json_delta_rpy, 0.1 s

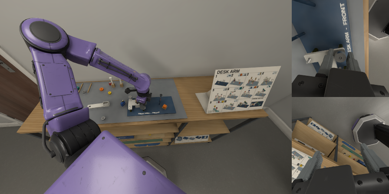R 391 -335 301, 0 0 -100, -99 10 0, 94. L 397 250 82, 0 0 -100, -96 -28 0, 33. Base. Head 34 52. Camera 113 42 615, 52 34 -78, 56 -83 0

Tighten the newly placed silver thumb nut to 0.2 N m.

{"left": {"rotation": {"roll": 0.0, "pitch": 0.0, "yaw": 12.1}}}
